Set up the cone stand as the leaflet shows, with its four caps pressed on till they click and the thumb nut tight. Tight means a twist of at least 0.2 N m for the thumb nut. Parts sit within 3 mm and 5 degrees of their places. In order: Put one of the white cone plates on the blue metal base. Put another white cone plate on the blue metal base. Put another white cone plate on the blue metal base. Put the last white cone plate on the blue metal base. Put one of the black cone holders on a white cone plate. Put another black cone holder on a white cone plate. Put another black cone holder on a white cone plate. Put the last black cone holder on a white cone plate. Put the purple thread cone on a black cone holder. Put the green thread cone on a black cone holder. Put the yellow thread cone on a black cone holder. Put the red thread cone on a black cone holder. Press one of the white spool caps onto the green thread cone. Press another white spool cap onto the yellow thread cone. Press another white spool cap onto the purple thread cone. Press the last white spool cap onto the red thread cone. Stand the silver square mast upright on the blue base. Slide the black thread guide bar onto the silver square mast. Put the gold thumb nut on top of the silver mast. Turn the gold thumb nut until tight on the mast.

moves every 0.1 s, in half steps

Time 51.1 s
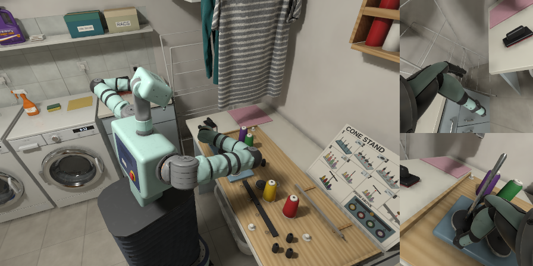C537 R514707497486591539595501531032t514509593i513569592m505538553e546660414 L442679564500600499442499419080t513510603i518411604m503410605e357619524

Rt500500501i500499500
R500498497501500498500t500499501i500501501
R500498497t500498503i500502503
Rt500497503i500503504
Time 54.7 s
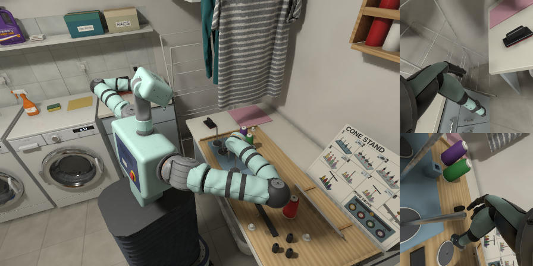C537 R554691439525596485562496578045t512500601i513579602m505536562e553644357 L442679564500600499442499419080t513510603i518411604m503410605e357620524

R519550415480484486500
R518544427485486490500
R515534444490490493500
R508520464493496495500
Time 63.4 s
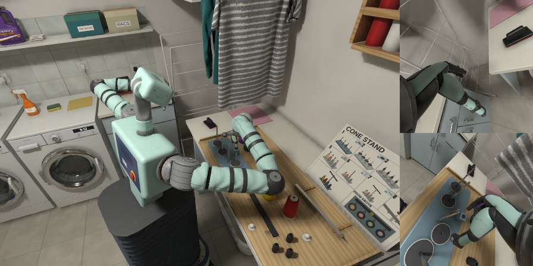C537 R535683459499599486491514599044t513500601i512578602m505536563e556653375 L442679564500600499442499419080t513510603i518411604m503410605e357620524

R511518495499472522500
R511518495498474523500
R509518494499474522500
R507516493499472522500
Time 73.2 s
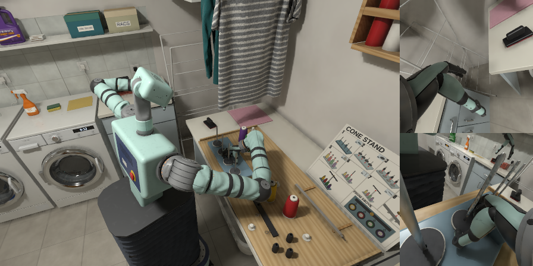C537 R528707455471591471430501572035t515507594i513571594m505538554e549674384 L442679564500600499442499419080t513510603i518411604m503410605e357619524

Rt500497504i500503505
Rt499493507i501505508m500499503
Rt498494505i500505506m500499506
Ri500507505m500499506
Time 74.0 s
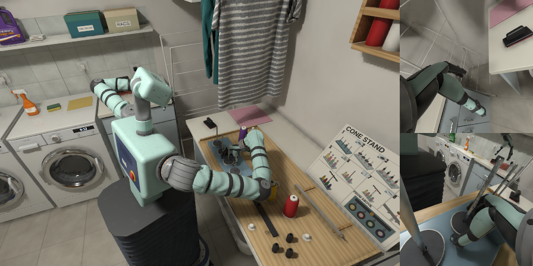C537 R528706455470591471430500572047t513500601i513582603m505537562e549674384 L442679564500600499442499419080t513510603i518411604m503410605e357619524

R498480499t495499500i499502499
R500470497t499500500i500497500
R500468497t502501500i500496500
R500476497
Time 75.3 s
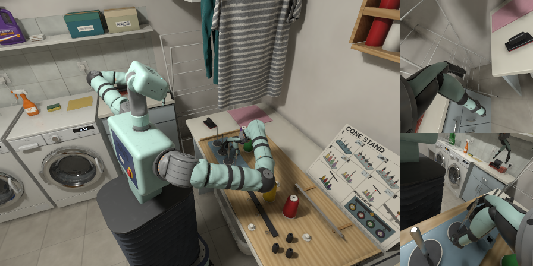C537 R528691455471591471430501572045t512500601i513579602m505537562e550658383 L441669564501600499442500419080t513510603i518411604m503410605e357606522

R501454498e492448501 L501454498e505452506
R501458498e492452501 L501458498e504454505
R500460497e492456501 L501460498e504456505
R500462497e492458501 L498460499e504460505
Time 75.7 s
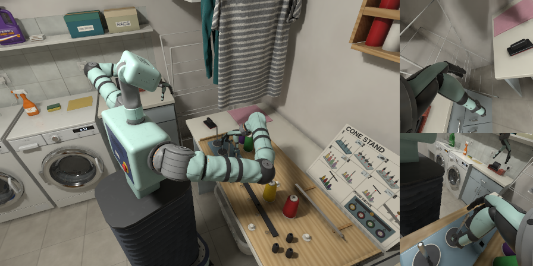C537 R528682455471591471430501572045t513500601i513579602m505537562e549647384 L442661564501600499442500419080t513510603i518411604m503410605e358596523

R500462497e490458503 L500460497e502462504
R500460497e492458504 L500460497e504462505
R500462497e492458504 L500460497e504462505
R498462499e492458504 L500460497e504462505
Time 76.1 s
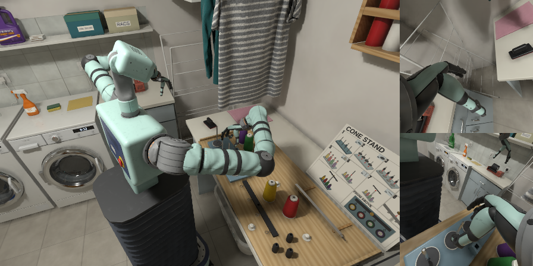C537 R528673455471591471430501572045t513500601i513579602m505537562e547637384 L442651564501600499442500419080t513510603i518411604m503410605e358587523

R498464499e492458504 L500462497e505460506
R500472497499500502500e490464503 L501472498499500502500e506464509
Re493480503 L500484497e507478507
R501496498 L500496497
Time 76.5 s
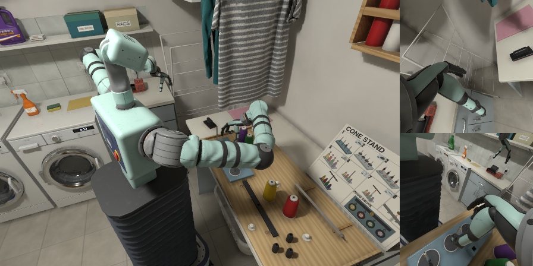C537 R528667455470591470430501572045t513500601i513579602m505537562e545630384 L442646564500600498442499419080t513510603i518411604m503410605e359579524

hold
hold
hold
hold
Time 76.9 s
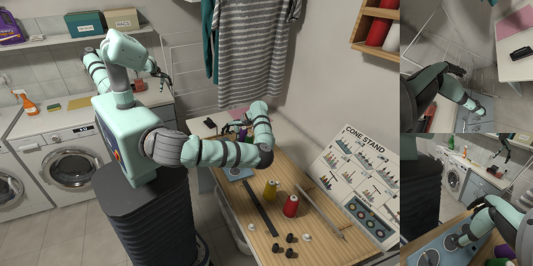C537 R528668456470591470430501572045t513500601i513579602m505537562e545630385 L442646564500600498442499419080t513510603i518411604m503410605e359579524

Rm500500501
R498496496t500497502i502503502m499501512
Rt500493502i505504502m499510529
Rt501491502i505508502m499535540
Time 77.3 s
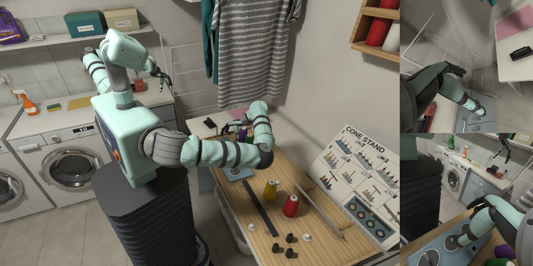C537 R528667455470591470430501572048t513498602i513582604m505536569e545630384 L442646564500600498442499419080t513510603i518411604m503410605e359579524

Rt500494501i505507500m501547530
Rt500496500m501542514
Rm501525502
hold
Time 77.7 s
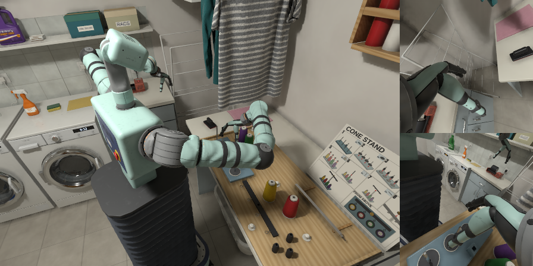C537 R528667456470591470430501572080t513490603i519587605m505586606e545630384 L442646564500600498442499419080t513510603i518411604m503410605e359579524

Ri501500500m500501499
R510504503501504498500t500505501i501495500m500493499
R527512510503510495500t500511501i501490500m500489500
R543522516504518491500t500514501m500487500
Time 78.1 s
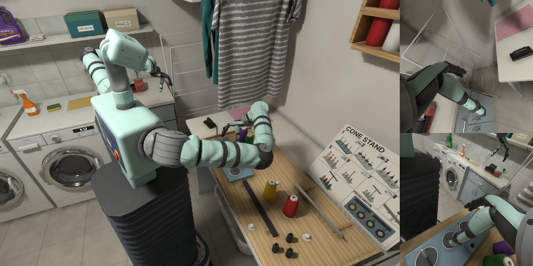C537 R531669457471592472433501574074t513495604i520580607m505582605e545630385 L442646564500600498442499419080t513510603i518411604m503410605e359579524

R555528520505524486500t500512500i500495498m500487500
R559530520507528483500t500511500i500494499m500488500
R559530518507530483500t500512500i500489500m500489500
R558530512507530483500t500505500i500489500m500495500
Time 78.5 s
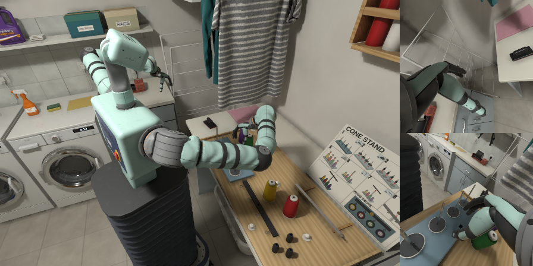C537 R542675462475595480447504585050t513508605i520573605m505569605e544633385 L442646564500600498442499419080t513510603i518411604m503410605e359579524

R555530505508530481500t500504500i500495500m500496500
R552528496508532481500t500503500i500497500
R552528486507532483500t500499500i500499500m500499500
R553528477507530483500t500508499i499494499m500496499
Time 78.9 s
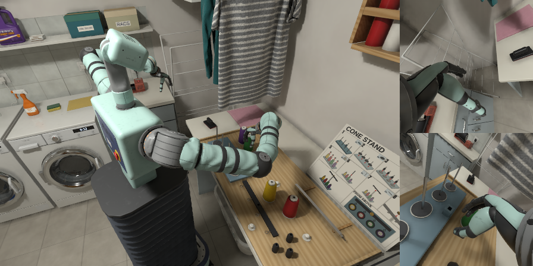C537 R556684462485598491472505596038t513514605i520564605m505564605e544636380 L442646564500600498442499419080t513510603i518411604m503410605e359579524

R553528471507530483500t500502500i500499500m500499500
R553530464506530482500t500508499i500497500m500497500
R551530460507530483500t500499500i500502500m500501500
R547526462508526486500t500498500m500501500
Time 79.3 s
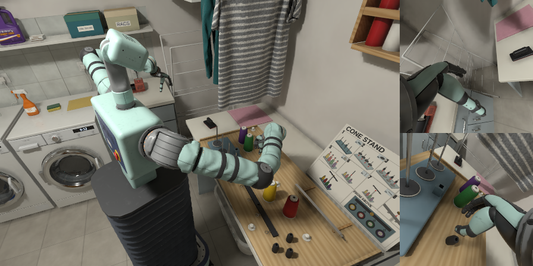C537 R566690457494600497492503600030t513519604i520561605m505561605e542639370 L442646564500600498442499419080t513510603i518411604m503410605e359579524

R538522471504518488500i500502500
R524514483502510494500 L498496499
R510504493
hold
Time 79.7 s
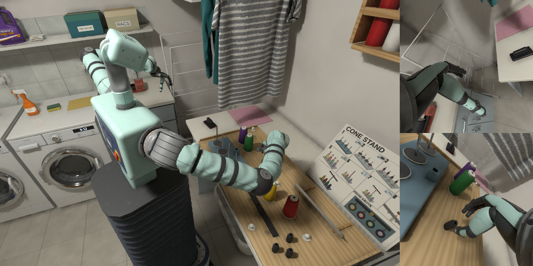C537 R574695452500600500504500600034t513516604i520563605m505563605e541641367 L442646564500600498442499419080t513510603i518411604m503410605e359579524

hold
hold
hold
R498514499
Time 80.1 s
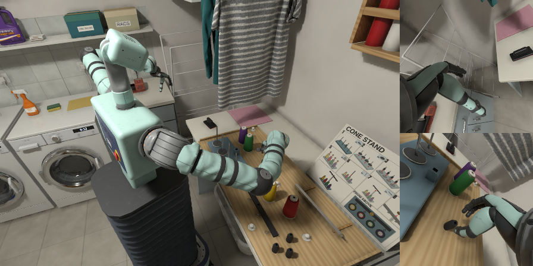C537 R574696452501600500504500600034t513516604i520563605m505563605e541641367 L442646564500600498442499419080t513510603i518411604m503410605e359579524

R500532497
R500544497
R501546496
R500538497
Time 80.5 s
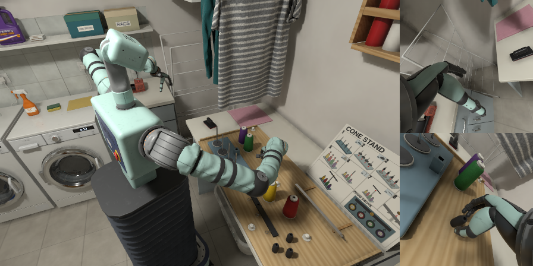C537 R574706452500600500504500600034t513516604i520563605m505563605e539646369 L442646564500600498442499419080t513510603i518411604m503410605e359579524

R497526498
R497512498
hold
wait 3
R500496500t500505500i500496500m500496500
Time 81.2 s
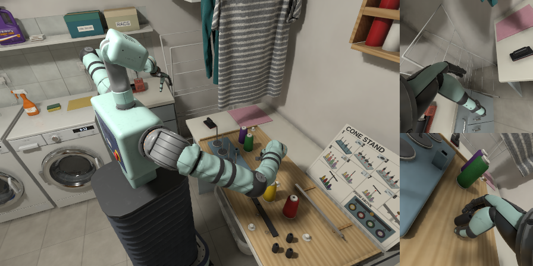C537 R574709452500600500504500600034t513516604i520563605m505563605e538648370 L442646564500600498442499419080t513510603i518411604m503410605e359579524

R499496502
Rt500505500i500495500m500496500
Rt500504500i500496500m500496500
Rt500504500i500496500m500496500
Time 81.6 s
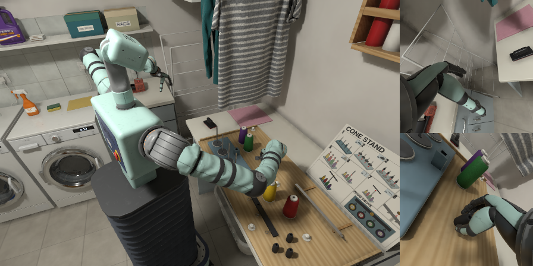C537 R574708452500600500504500600024t513521604i520558605m505558605e538648370 L442646564500600498442499419080t513510603i518411604m503410605e359579524

Rt500504500i500495500m500496500
Rt500504500i500495500m500496500
Rt500504500i500495500m500496500
Rt500499500i500501500m500496500
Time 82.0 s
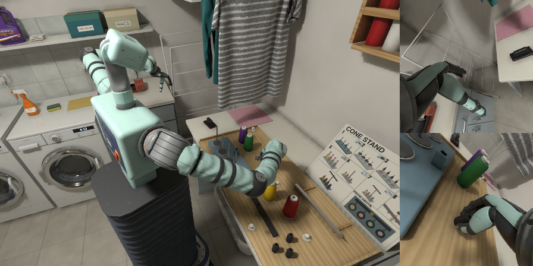C537 R574708452500600500504500600018t513524605i520554606m505554605e538648370 L442646564500600498442499419080t513510603i518411604m503410605e359579524

Rt500502500i500498500m501500500
Rt500507498i499496499m500499499
Rt501509498m500498499
Rt501507498
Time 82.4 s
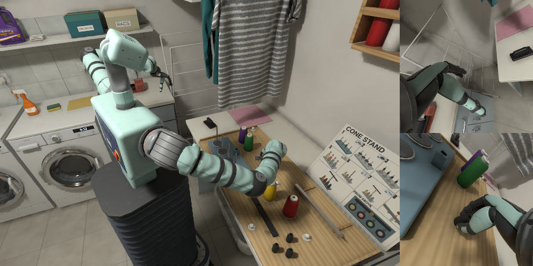C537 R574708452500600500504500600016t512524605i520554606m505553605e538648370 L442646564500600498442499419080t513510603i518411604m503410605e359579524

Ri500496499m500497499
R498494499t501507499i500495499
R497484498
R490472503t501507498
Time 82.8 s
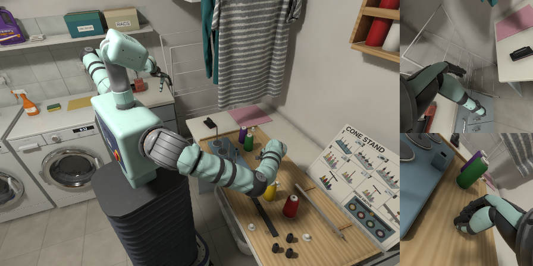C537 R573707452500600500504500600016t513524605i521553606m506553605e538647370 L442646564500600498442499419080t513510603i518411604m503410605e359579524

R473458517500498500500t501508498
R452448532500496500500
R438444542500494500500t501508498i499495498m500497499
R430444546500494500500t501509498m500496499
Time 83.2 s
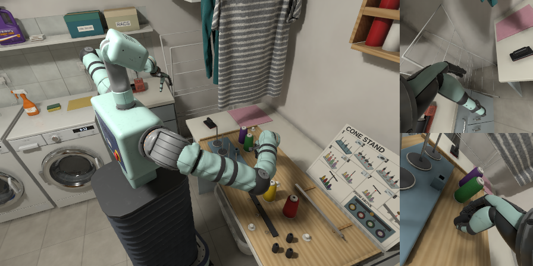C537 R564697459501600500501500600016t513525605i521553606m506553605e540643370 L442646564500600498442499419080t513510603i518411604m503410605e359579524

R426444548500494500500
R426446548500492500500
R428446549500492503500
R427446551500492503500
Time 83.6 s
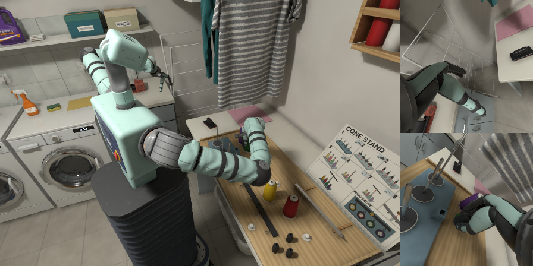C537 R548685470501600500496500600015t513525605i521553605m506552605e542640376 L442646564500600498442499419080t513510603i518411604m503410605e359579524

R426450552500492500500
R426452552500492500500
R426450552500492500500
R425452550502492501500
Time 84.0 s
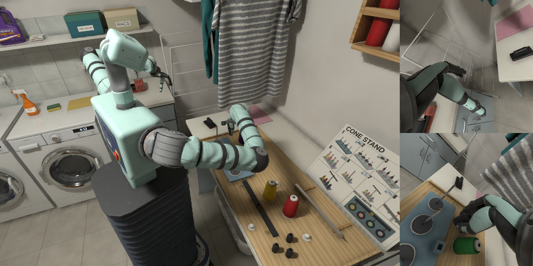C537 R532675482501600499490501599015t513525605i521553605m506552605e543636389 L442646564500600498442499419080t513510603i518411604m503410605e359579524

R427456551502494501500
R433464548500496500500
R450480533
R467496518502498501500
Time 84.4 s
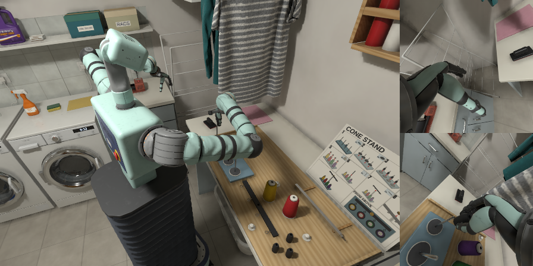C537 R518668493501600499487501599015t513525605i521553605m506552605e540632401 L442646565500600498442499419080t513510603i518411604m503410605e359579524

R485500507
Rt502509498
R501498496
hold
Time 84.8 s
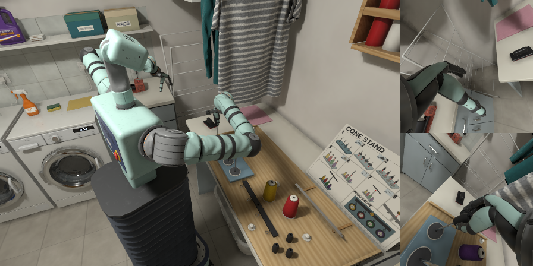C537 R516669494501600500486500599015t513525605i521553605m506552605e540632403 L442646564500600498442499419080t513510603i518411604m503410605e359579524

hold
R498500496
R498504496
R498506496
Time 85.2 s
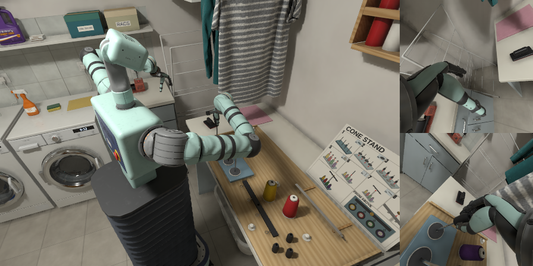C537 R516669494501600500486500599015t513525605i521553605m506552605e539633402 L442646564500600498442499419080t513510603i518411604m503410605e359579524

R498506496
R498510496
R500516497
R500526500500500503500
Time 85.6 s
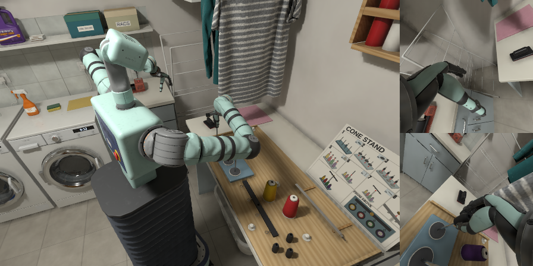C537 R516672494501600500486500599015t513525605i521553605m506552605e539635402 L442646564500600498442499419080t513510603i518411604m503410605e359579524

R500538500499500509500
R503540500498500520500
R504540501496500529500
R504536501496500534500
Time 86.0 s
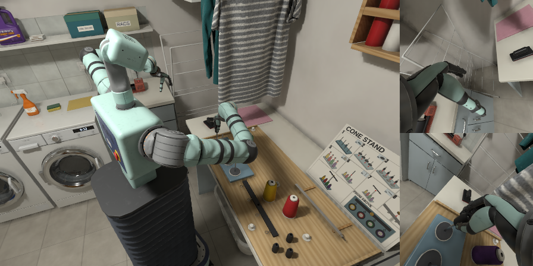C537 R516681494486599497486501599015t513524605i520553605m506551605e536640402 L442646564500600498442499419080t513510603i518411604m503410605e359579524

R506534499496500534500
R504540498496500534500
R504546498497500532500
R501554498499500519500
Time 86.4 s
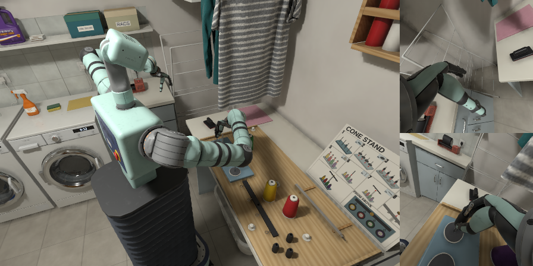C537 R516689494464593494486501599016t513524605i520553605m506551605e532647403 L442646564500600498442499419080t513510603i518411604m503410605e359579524

R500556497
R500544497
R500530497
R500514497
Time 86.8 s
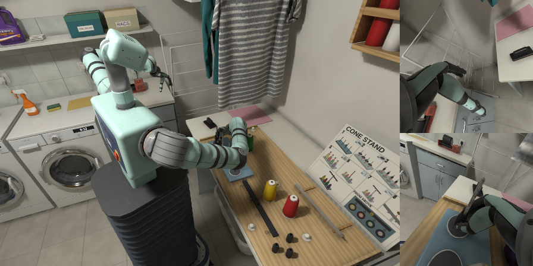C537 R516701494459591494485500599016t513524605i520553605m506552605e528651405 L442646564500600498442499419080t513510603i518411604m503410605e359579524

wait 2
Rt500507498i499497499m500498499
Rt500502500i500499500m500499500
Rt500499500i500501500m500501500
Rt500499500i500501500m500502500
Rt500498500i500502500m500503500
